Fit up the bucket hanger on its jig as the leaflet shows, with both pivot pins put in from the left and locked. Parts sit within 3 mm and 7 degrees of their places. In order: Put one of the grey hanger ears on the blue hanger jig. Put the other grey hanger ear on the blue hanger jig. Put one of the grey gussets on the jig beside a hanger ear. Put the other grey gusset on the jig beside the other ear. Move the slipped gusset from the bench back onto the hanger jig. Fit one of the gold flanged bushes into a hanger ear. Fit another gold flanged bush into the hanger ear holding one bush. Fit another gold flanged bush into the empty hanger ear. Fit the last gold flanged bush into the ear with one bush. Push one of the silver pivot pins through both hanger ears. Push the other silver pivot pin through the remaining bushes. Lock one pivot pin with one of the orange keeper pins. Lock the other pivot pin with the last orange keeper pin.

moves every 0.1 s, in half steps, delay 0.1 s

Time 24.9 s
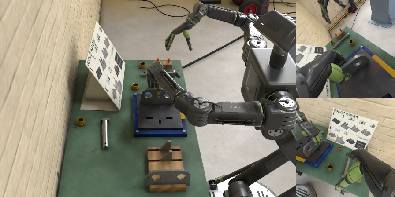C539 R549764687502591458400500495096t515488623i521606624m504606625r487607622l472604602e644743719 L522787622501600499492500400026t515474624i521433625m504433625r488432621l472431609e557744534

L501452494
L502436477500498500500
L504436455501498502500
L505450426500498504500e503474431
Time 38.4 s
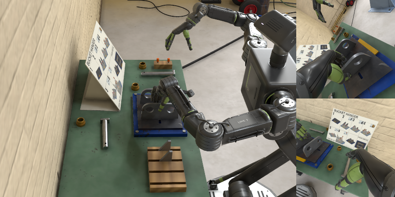C539 R549764687502591458400500495096t515488623i521606624m504606625r487607622l472604602e644743719 L524785594477597500490498401026t515474624i522432625m504434625r487437621l472434609e562744502

Lt500499500
Lt500499500m500499500
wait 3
Ri501500500r500492501l500499501
Ri502500500m501500500r500462496l502480507
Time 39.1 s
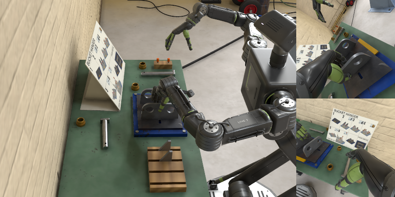C539 R549764687502591458400500495096t515488623i521606624m504606625r487607622l472604602e644743719 L524785594477597500490498401027t515474624i521432625m504432625r487432621l473430609e562745502

Ri502500500m502500500r502437471l505448498
Rm502500500r502447450l507438471
Rr502474452l505459452
Rr501496473
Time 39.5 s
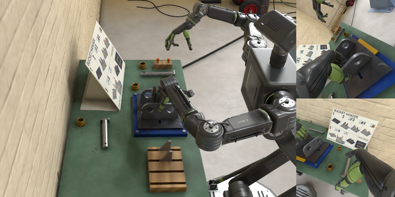C539 R549764687502591458400500495096t515488623i523606624m506606625r489544594l477552599e644743719 L524785594477597500490498401027t515474624i521432625m504432625r487432621l473430609e562745502

Rl500500483
hold
R499496484501496502500t500511501i501485501m500488500r500500499l501501498 L503486498
R496496460501488502500t500512501 L503466498
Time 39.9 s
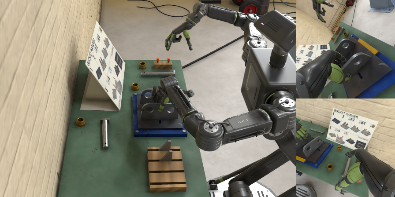C539 R549764687502591458400500495096t515488623i523606624m506606625r490540567l478538561e644743719 L524785594477597500490498401027t515474624i521432625m504432625r487432621l473430609e562745502

R492498432502480503500t500514501i500487500m500488500 L507448486
R487498409505472504500t500512500i500489500m500488500 L514438463
R485496395505468504500t500512500i500488500m500488500 L520448435
R486496393503468505500t500512500i500488500m500488500 L528470411
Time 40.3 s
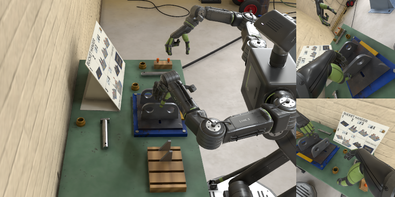C539 R547764674506592460402498481071t515504625i524588625m506591625r490540566l479539560e637741720 L525776591477597500490498401027t515474624i521432625m504432625r487432621l473430609e563740499

R485496395503468505500t500511500i500488500m500488500 L532484398e548494419
R485496395503468505500t500510500i500489500m500488500 L536488396
R485498395503468505500t500509500i500495500m500489500 L536490396499502498500
R486498397503468505500t500508500i500497500m500495500e413480480 L534490397
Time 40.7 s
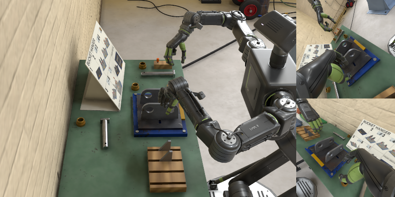C539 R544764651512593466410496457041t515518624i524572626m506575625r490540566l479539560e620739719 L531771570476597500490498400027t515474624i521432625m504432625r487432621l473430609e574739482

R485498395503468505500t500503500m500497500 L534490397
R485496395504470507500t500500499i500498500 L533490396
R487498394503470505500t500505499i499496499m500496499r500500499l500500499 L533492396
R487498394503468505500t500499500i500499500m500499500 L533490396
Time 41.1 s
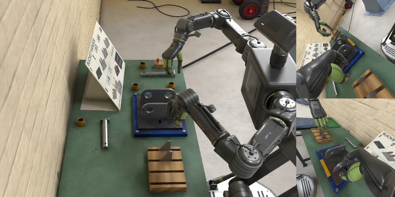C539 R540764629517595472423495437030t515524624i524569626m506569625r490540566l479539560e600735713 L538769547477597500489498401027t515474624i521432625m504432625r487432621l473430609e589741467

R486498397503468505500t500505499i500498499m500498499 L534490397e580496454
R486496397502468506500t500499500i500502500m500501500 L534490397e581494460
R486496397502468506500r500500501 L534488397e576496470
R487498399504470507500 L532490398e576498477
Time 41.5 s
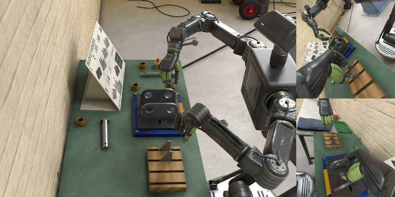C539 R537764606520596479441495419025t515527623i524566625m506567625r490540566l479539559e579733700 L545767525477597500489498401027t515474624i521432625m504432625r487432621l473430609e607740457

R487504399504470507500 L532490398
R487510399503468505500e436496404 L532488398
R488518403503470505500 L533488400
R487524406502470506500 L533488400
